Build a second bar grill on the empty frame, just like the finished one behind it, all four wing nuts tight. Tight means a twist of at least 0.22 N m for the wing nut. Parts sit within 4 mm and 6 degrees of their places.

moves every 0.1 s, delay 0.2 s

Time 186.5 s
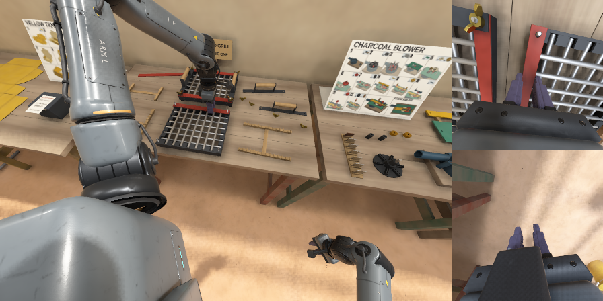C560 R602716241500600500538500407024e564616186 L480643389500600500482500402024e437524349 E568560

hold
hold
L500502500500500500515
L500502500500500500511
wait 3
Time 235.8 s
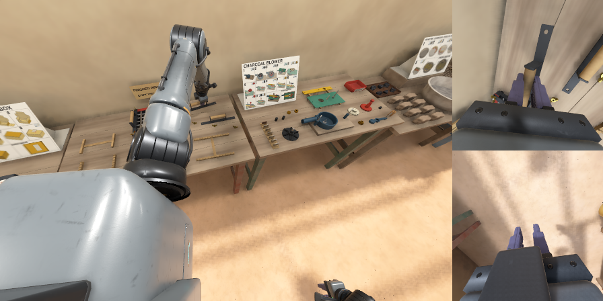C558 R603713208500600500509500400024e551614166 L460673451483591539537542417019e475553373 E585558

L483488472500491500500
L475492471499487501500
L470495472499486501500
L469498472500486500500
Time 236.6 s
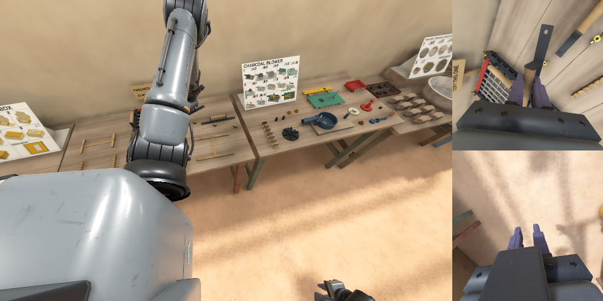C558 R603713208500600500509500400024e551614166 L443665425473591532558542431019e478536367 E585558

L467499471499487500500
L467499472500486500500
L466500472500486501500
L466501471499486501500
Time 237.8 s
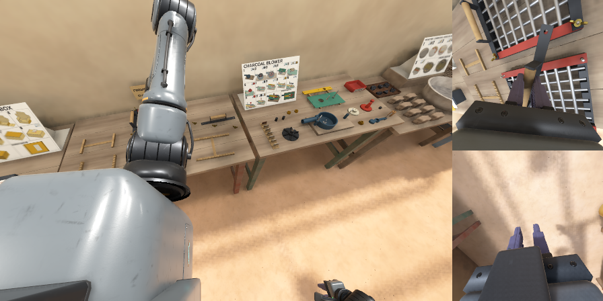C558 R603713208500600500509500400024e551614166 L401664388459591511588542476019e468538368 E585558

L469500470500486500500
L469500470500486500500
L468499470499487501500
L469499471499487501500
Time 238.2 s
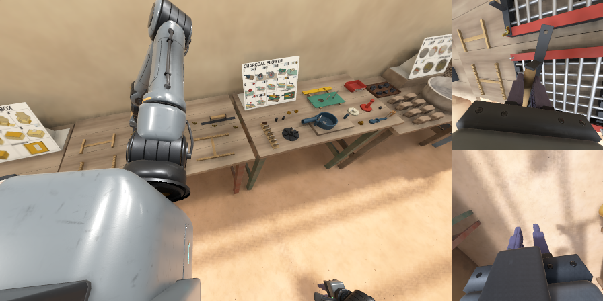C558 R603713208500600500509500400024e551614166 L385665374458591501591542498019e464544370 E585558

L471500473500487500500
L475502476500488500500e492530505
L482505483500491500500e495529504
L489509490500495500500e494523502
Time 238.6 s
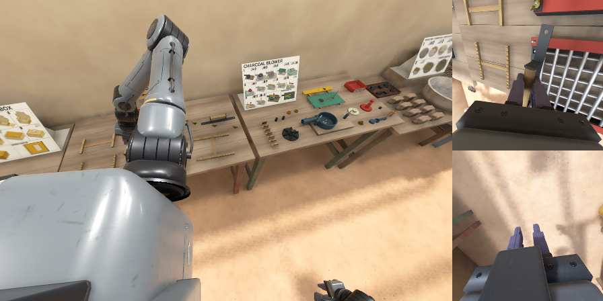C558 R603713208500600500509500400024e551614166 L372665361459591492589542516019e459554373 E585558

L495513495e495517501
L497514497
L498515499
L499514500
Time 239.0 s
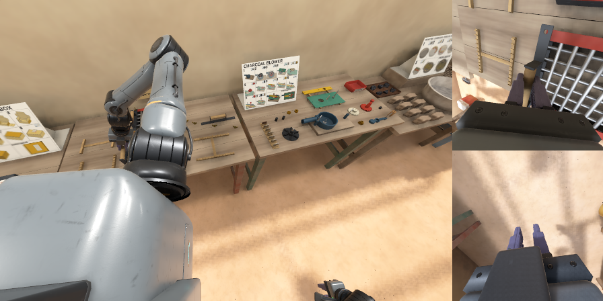C558 R603713208500600500509500400024e551614166 L367668356460591489588542524019e456565374 E585558

L501511500
L501507500
L501503501
hold
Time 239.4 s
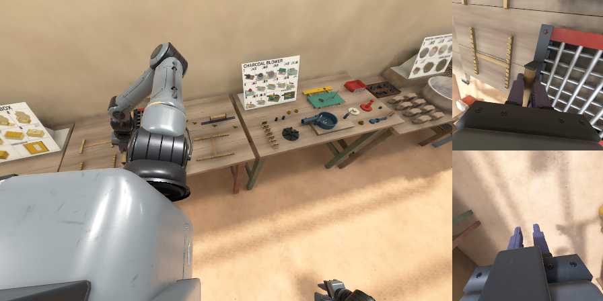C558 R603713208500600500509500400024e551614166 L366675355460591489588542524019e455569374 E585558

hold
hold
L500500500
L500501500
L500502500
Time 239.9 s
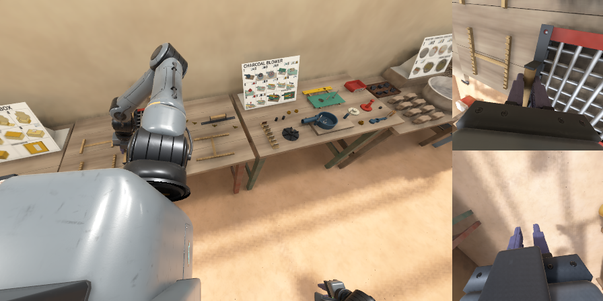C558 R603713208500600500509500400024e551614166 L366676355460591489588542524019e455569374 E585558

L500502500
L500502500
L500501500
L500501500
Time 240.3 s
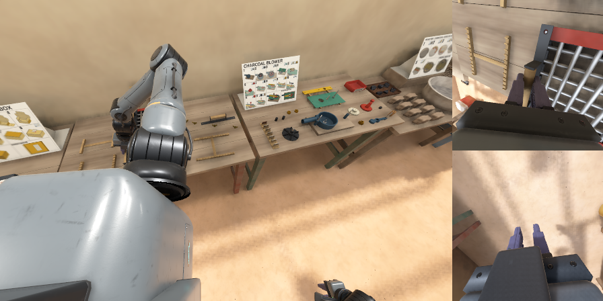C558 R603713208500600500509500400024e551614166 L366677355460591489588542524019e454570374 E585558

L500501500
L500501500
L500501501
hold
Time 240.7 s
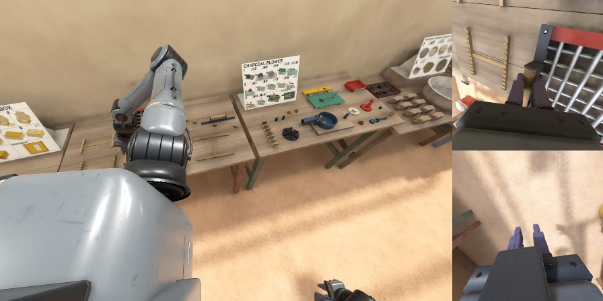C558 R603713208500600500509500400024e551614166 L366678355460591489588542524019e454570374 E585558

L500500500
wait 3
L500500501
L500501501
L500503500
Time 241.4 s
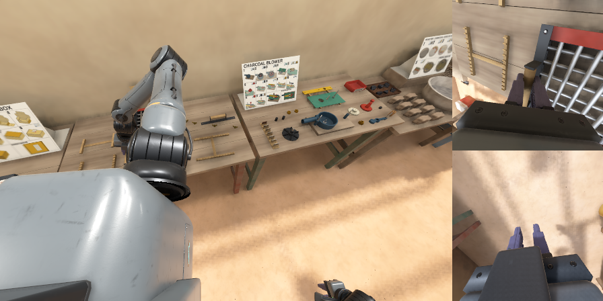C558 R603713208500600500509500400024e551614166 L366678355460591489588542524019e454571374 E585558

L500504500
L500504500
L500503500
L500502500
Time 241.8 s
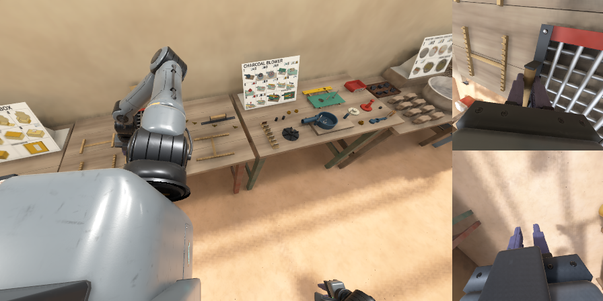C558 R603713208500600500509500400024e551614166 L366680355460591489588542524019e454572374 E585558

L500502500
L500502500
L500501500
L500501500
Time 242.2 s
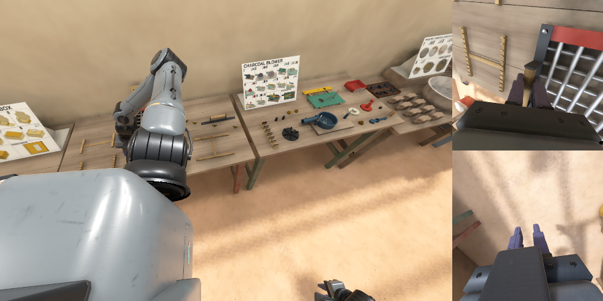C558 R603713208500600500509500400024e551614166 L366682355460591489588542524019e453572374 E585558

L500501500
L500502500
L500503500
L500499500
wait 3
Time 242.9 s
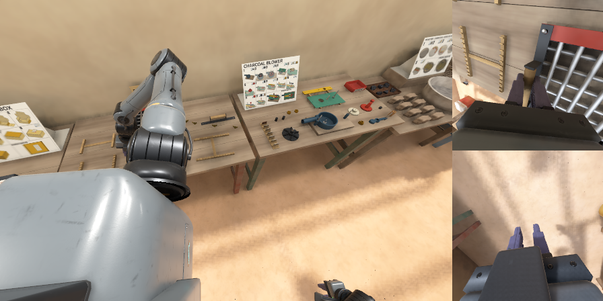C558 R603713208500600500509500400024e551614166 L366682355460591488588542524019e453573374 E585558

hold
hold
L500500500500500500527
hold
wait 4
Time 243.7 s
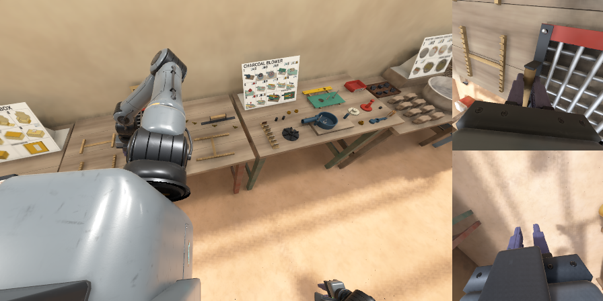C558 R603713208500600500509500400024e551614166 L366682355460591489588542524019e453573374 E585558

hold
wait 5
L500499500
L501497501
L503493501
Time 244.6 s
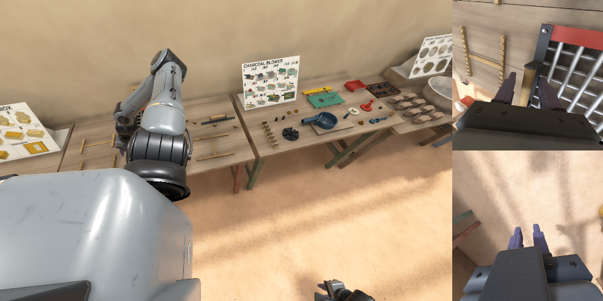C558 R603713208500600500509500400024e551614166 L366682355460591489588542524046e453573374 E585558

L507487502
L509483503
L509482503
L508483502
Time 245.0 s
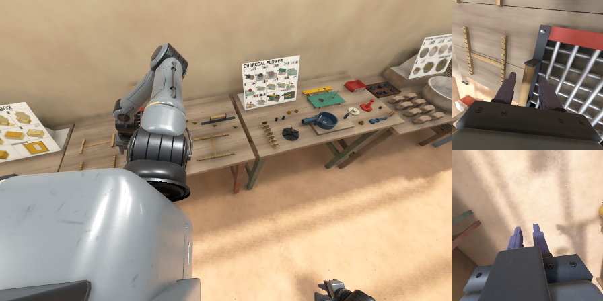C558 R603713208500600500509500400024e551614166 L368677356460591489588542524046e455569374 E585558

L505487501
L503492501
hold
hold
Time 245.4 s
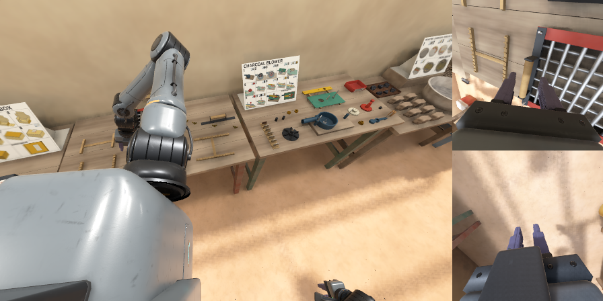C558 R603713208500600500509500400024e551614166 L371671357460591489588542524046e458562374 E585558

hold
L501499501500500499500
L503498502501501497500
L506497504501502495500
L509496505501503492500
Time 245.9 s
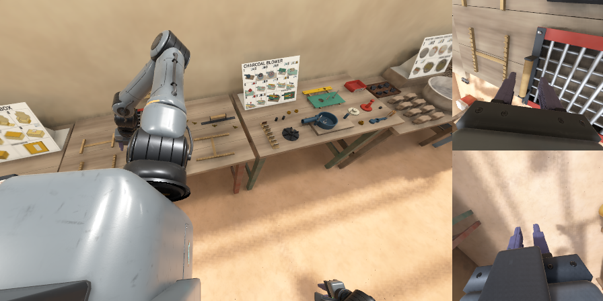C558 R603713208500600500509500400024e551614166 L372671357460591489588541524046e458561374 E585558

L512494508502504488500
L515493510503504486500
L517493511504505485500e495515501
L518493511504505484500e493519501
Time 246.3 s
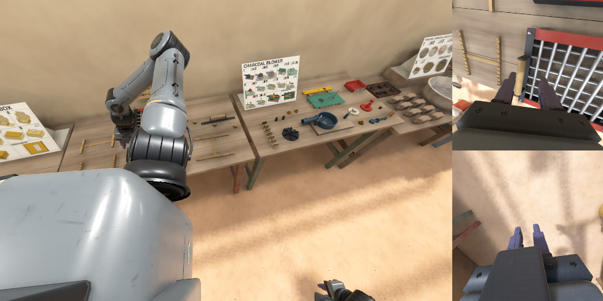C558 R603713208500600500509500400024e551614166 L376669359471595492593530521046e458561374 E585558

L519493511503506485500e492514500
L523494515502508487500
L530494521501511492500
L538494528500515497500
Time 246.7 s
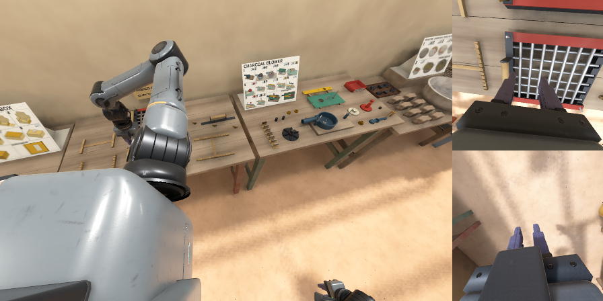C558 R603713208500600500509500400024e551614166 L382666364490599498598510515046e456567374 E585558

L544497530500517499500
L544499529500517500500
L543500529500517500500
L543500529500517500500
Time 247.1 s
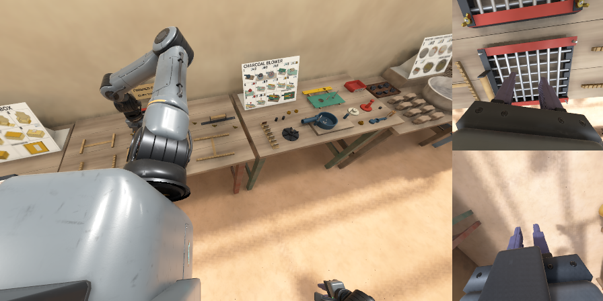C558 R603713208500600500509500400024e551614166 L399664375500600500600500493046e463557374 E585558

L543500529500517500500
L543501529500517500500
L543501530500517500500
L543501531500516500500
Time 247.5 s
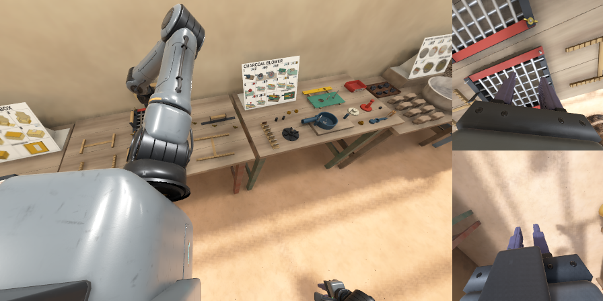C558 R603713208500600500509500400024e551614166 L416664387500600500595500470046e473546371 E585558

L543501531500516500500e517495495
L543501530500517500504e516499496
L543501529500517500500e514499497
L543501528500517500500e513500498
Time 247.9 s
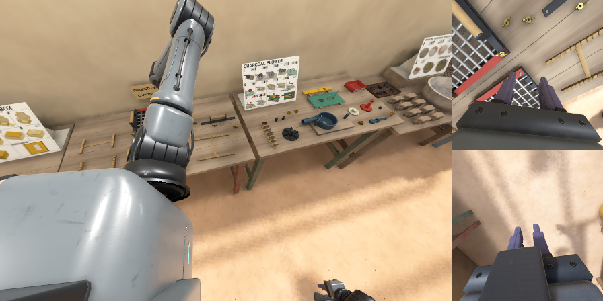C558 R603713208500600500509500400024e551614166 L437664402500600500583500444046e480542368 E585558

L544500530500517500500e512503498
L544500530500517500500
L542502529500516500497
L539505527500515500500
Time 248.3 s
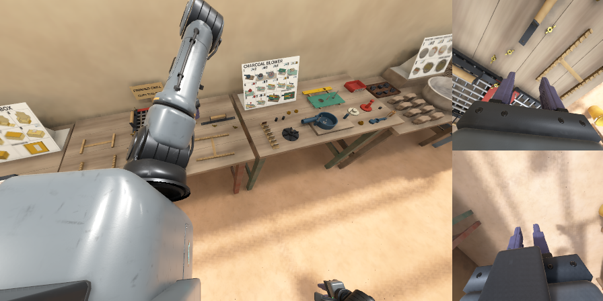C558 R603714208500600500509500400024e551614166 L457665415499600500565500424050e486542367 E585558

L536510524500514500500
L535513521501512499500
L534517519501511499500e497518506
L533520518500511500500e492520507
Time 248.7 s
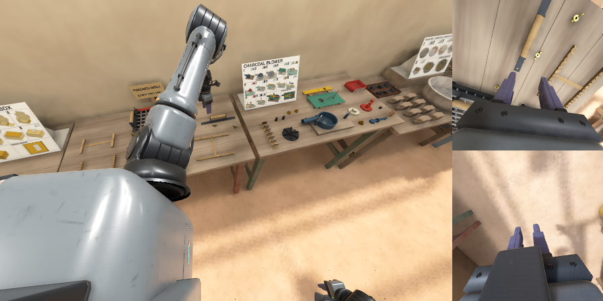C558 R601714211500600500509500400024e549615169 L471667429499600499548500412047e487548372 E585558

L529520515500509500500e491521507
L525518512501507500500e494521505
L518514509501505500500e497517503
L511508506500504500500e498511501
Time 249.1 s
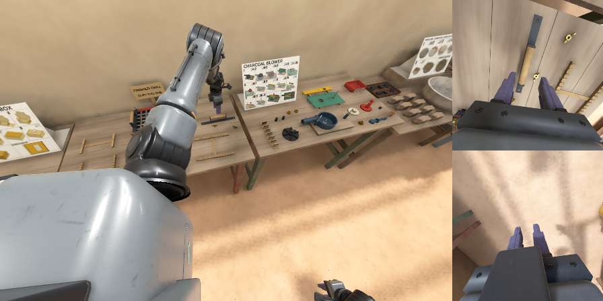C558 R603713208500600500509500400024e551614166 L489675434500600499531499405047e486556371 E585558

L505503504
hold
hold
hold
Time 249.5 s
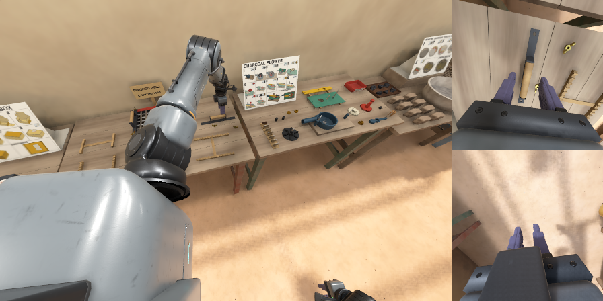C558 R603713208500600500509500400024e551614166 L494679437500600499525500403047e485562372 E585558

L500504499
L499509499501500500497
L499515499501500500507e494510502
L500519499501500500490e491514503
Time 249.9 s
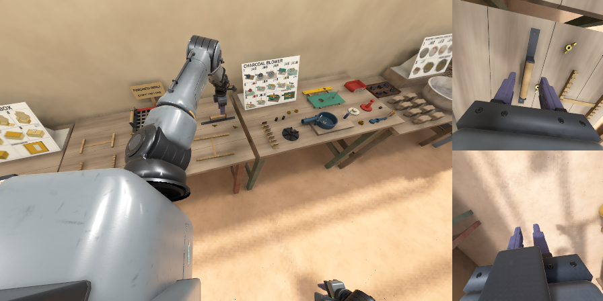C558 R603713208500600500509500400024e551614166 L494679437500600500525500403047e485562372 E585558

L500518499e492515503
L501514501501500499494e486514504
L500508500500499499492e481513503
L498503499e487507502
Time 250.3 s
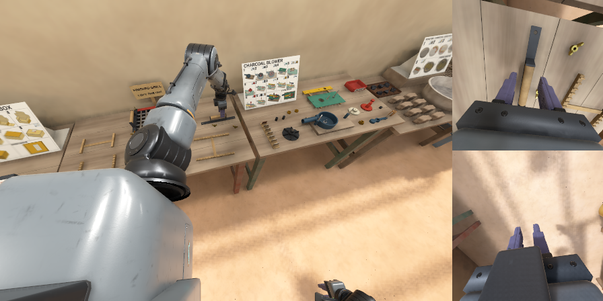C558 R601714211500600500509500400024e549615169 L492687440500600501525501403044e480569377 E585558

Le496502500
hold
hold
hold
